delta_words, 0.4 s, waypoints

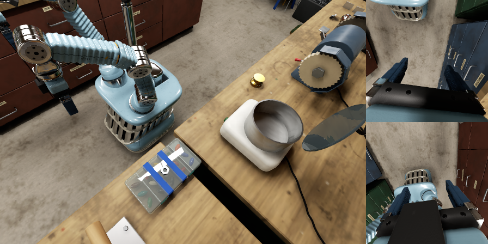R -669 572 702, 0 100 0, -71 0 70, 94. L -353 566 396, -4 100 -5, 63 -1 -78, 94. Camera 1533, 9 86 51, 99 -10 0

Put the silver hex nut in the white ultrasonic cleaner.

R right 0 tipaway 0 L right 82 up 14 near 54 tipnear 9 cw 17
